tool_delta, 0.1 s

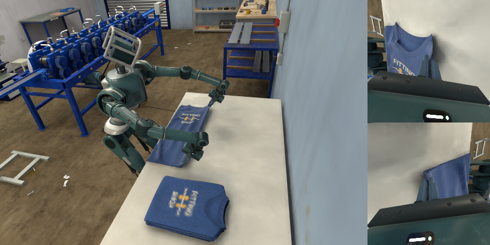R -60 964 978, -50 85 15, -82 -52 24, 4. L 135 966 1569, -50 85 15, 82 52 -23, 4. Base. Camera 1817, -4 58 81, 100 7 0

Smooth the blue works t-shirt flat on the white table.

R500485503503501500497 L500513504498500500496 B500500500
